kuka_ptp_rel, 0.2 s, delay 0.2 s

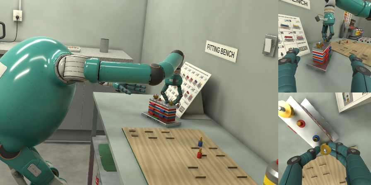R joints 106 52 -58 67 84 -101 74, 637 -204 126, 0 0 -100, 82 -58 0, 19, tips 0 -19 144, 12 17 146, -12 19 146. L joints 72 65 -59 111 15 4 144, 556 10 129, 42 -90 -9, -91 -42 0, 126, tips 0 75 145, 12 -74 147, -12 -74 147. Torso joints 370. Base. Camera -487 -1551 583, 55 80 -24, 84 -54 11

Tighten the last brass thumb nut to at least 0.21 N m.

R: PTP_REL {A1 -0.14, A2 -0.06, A3 0.29, A4 0.02, A5 -0.23, A6 -0.10, A7 4.34}
R: GRIP(4.3)
